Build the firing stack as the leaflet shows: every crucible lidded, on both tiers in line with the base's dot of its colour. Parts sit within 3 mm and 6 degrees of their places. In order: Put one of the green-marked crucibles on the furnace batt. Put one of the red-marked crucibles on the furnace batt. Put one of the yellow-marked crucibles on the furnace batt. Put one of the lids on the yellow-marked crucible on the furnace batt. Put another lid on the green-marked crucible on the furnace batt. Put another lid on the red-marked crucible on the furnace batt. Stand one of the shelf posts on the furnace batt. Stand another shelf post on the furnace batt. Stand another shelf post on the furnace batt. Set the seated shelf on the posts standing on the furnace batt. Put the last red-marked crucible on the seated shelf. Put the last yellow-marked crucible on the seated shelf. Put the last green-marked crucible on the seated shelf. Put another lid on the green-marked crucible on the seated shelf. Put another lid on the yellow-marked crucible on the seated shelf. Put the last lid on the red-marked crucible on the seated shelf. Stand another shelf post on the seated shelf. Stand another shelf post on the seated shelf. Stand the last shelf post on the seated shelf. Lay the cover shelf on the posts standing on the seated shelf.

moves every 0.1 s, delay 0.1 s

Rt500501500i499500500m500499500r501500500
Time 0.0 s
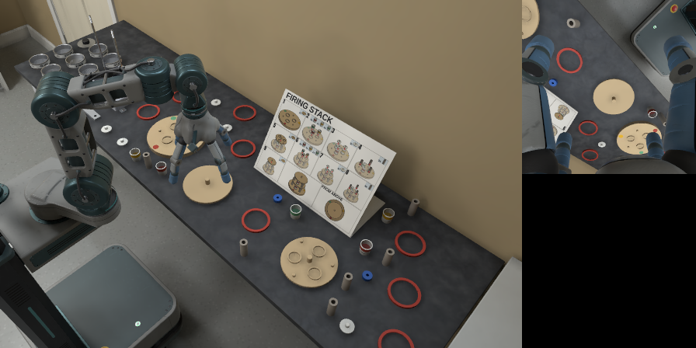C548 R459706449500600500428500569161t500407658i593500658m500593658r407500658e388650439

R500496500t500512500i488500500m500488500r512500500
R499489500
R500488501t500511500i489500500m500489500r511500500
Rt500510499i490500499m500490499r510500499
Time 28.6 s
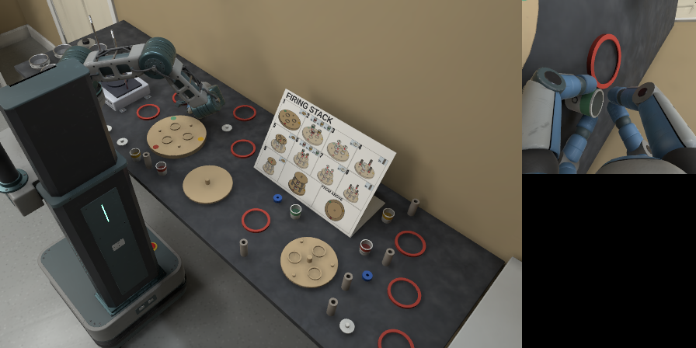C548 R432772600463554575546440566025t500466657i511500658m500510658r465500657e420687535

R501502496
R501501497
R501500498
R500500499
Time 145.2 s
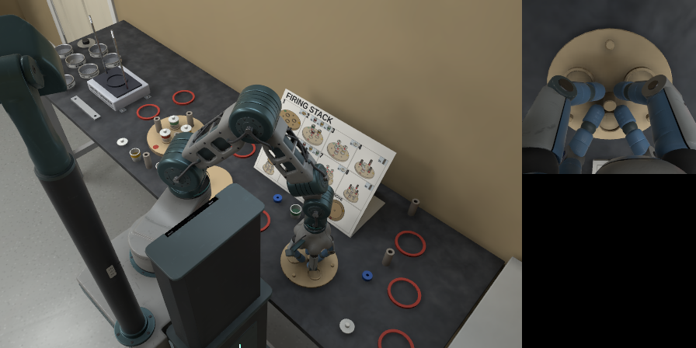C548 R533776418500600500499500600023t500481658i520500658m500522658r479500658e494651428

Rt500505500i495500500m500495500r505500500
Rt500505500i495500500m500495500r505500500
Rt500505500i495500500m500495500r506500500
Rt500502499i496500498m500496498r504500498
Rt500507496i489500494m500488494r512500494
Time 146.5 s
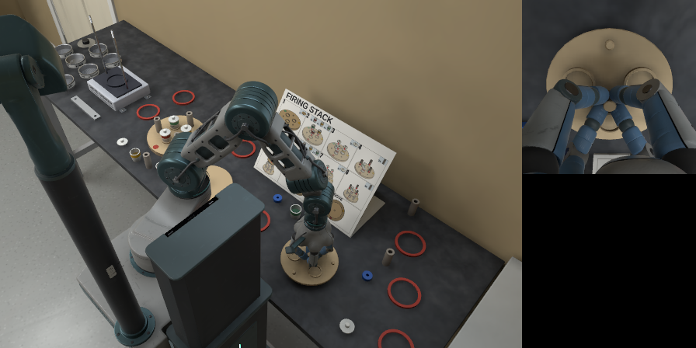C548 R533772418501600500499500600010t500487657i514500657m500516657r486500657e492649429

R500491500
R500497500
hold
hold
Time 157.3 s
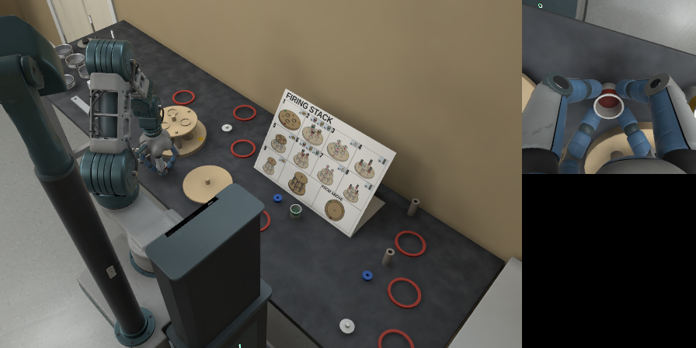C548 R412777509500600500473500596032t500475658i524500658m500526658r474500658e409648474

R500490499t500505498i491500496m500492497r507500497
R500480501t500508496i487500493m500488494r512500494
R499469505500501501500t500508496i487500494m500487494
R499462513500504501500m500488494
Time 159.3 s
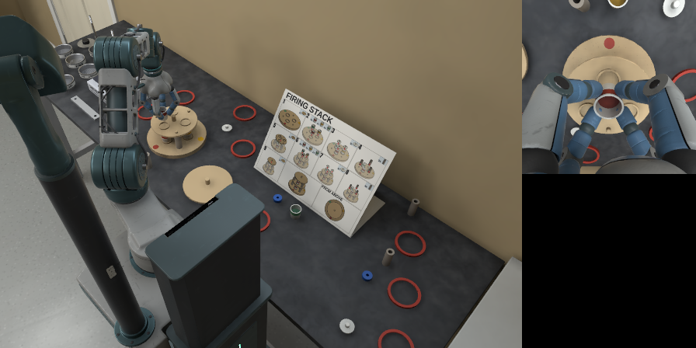C548 R412746546500600500500500600030t500476657i523500658m500524657r475500657e411650480

R498514498
R498516499
R499514500
R499511500
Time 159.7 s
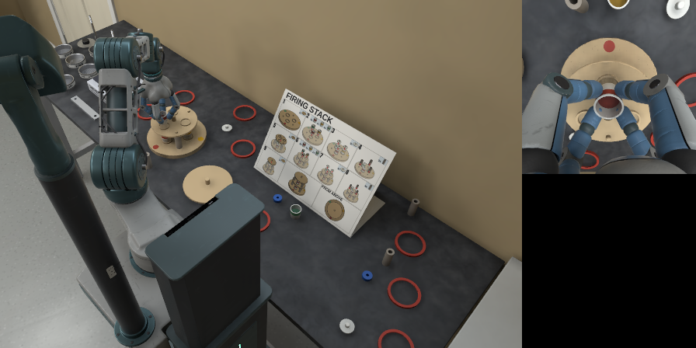C548 R411751545500600500500500600030t500476657i523500658m500524657r475500657e411652482

R500506500
R500502500
hold
hold
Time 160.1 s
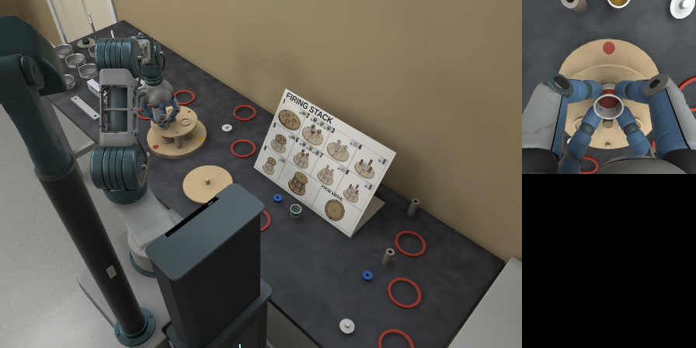C548 R411754545500600500500500600030t500476657i523500658m500525657r475500657e410653483

Rt500502499i495500498m500496498r504500498
Rt500500501i501500500m500501500r501500500
Rt500498500i502500500m500502500r498500500
Rt500496500i504500500m500504500r496500500
Rt500489500i512500500m500510500r489500500
Rt500488500i513500500m500511500r488500500
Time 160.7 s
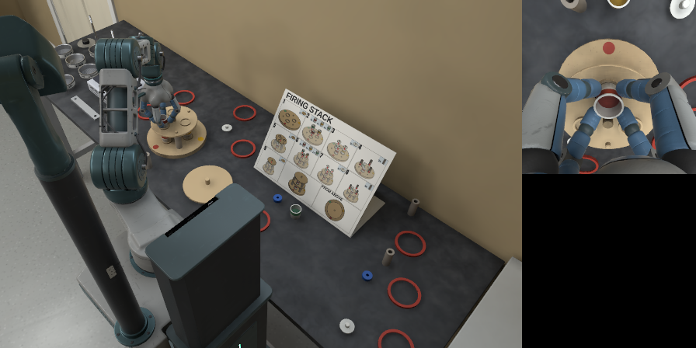C548 R411754545500600500500500600036t500473657i526500658m500527657r472500658e410653483

Rt500491500r491500500
Rr496500500
Ri501500500
hold
R500496500
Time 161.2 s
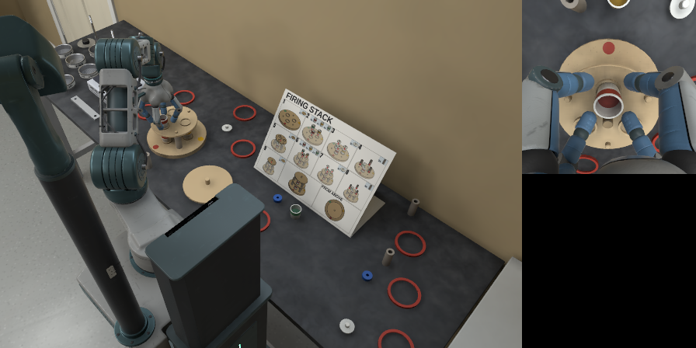C548 R411754545500600500500500600056t500462658i538500658m500538658r463500658e410653483

R500487500
R499476500
R498467498
R494469495
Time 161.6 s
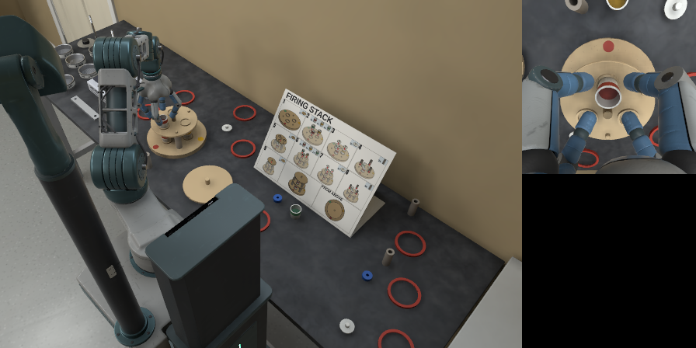C548 R411747545500600500500500600057t500462658i537500658m500538658r463500658e410651481

R488480491
R480497485
R473513480
R469523476
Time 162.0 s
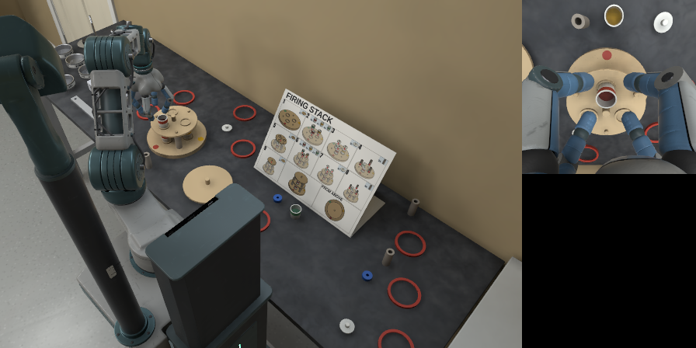C548 R406741541500600501500499600057t500462658i537500658m500538658r463500658e408647475

R468529474
R469532475
R471536476
R477534481
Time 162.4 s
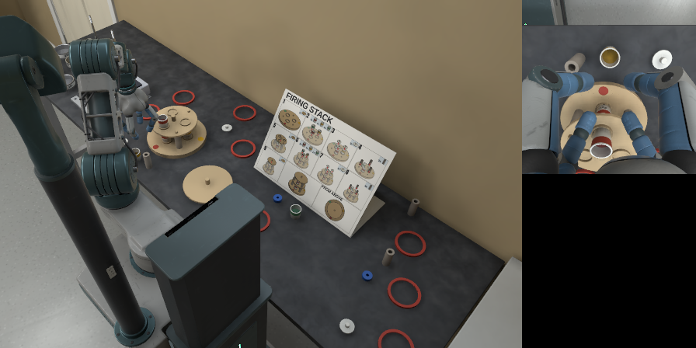C548 R391754530500600500500500600057t500462658i537500658m500538658r463500658e400647472

R487527488
R494516494
R498507497
hold
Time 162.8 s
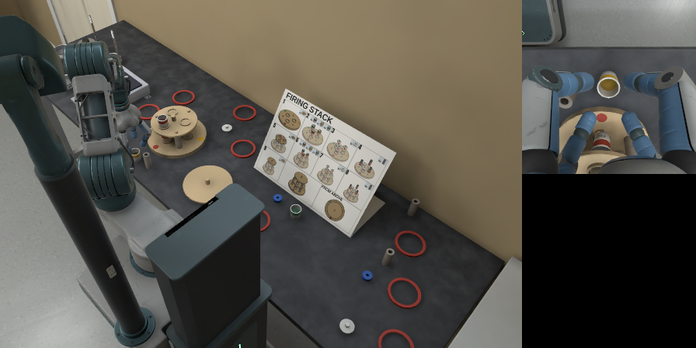C548 R386764525500600500500500600057t500462658i537500658m500538658r463500658e395650473

hold
hold
R501506500
R501514500e498508505
R501522499e497512509
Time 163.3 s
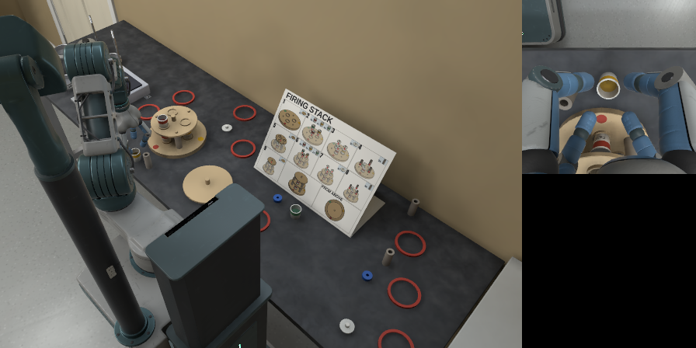C548 R386765525500600500500500600057t500462658i537500658m500538658r463500658e395650474

R500526498500499500500e497514511
R501523498
R500515499
R500507500
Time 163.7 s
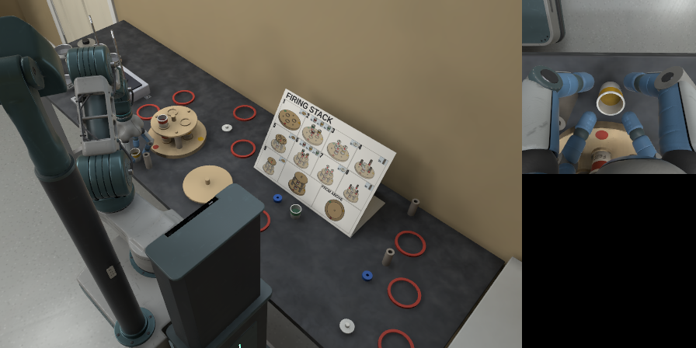C548 R386775524500600500499500600057t500462658i537500658m500538658r463500658e394656478

hold
hold
hold
Rt500505500i494500500m500495500r505500500
hold
